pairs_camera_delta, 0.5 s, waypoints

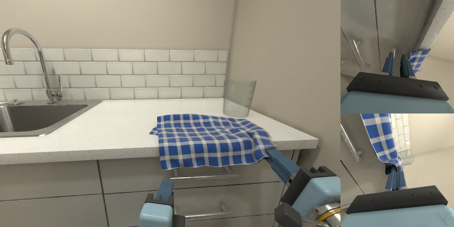R 242 101 344, -10 -47 88, 2 -88 -47, 3. L -7 182 347, 14 -17 98, 2 -99 -17, 21. Camera 1099, 0 -96 -29

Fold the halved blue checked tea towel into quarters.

R: position x=+3 y=+27 z=+4 rotation rx=+10.7 ry=-2.4 rz=+0.8 grip=+26 | L: position x=+1 y=-3 z=-3 rotation rx=+9.1 ry=-1.1 rz=-1.6 grip=+9
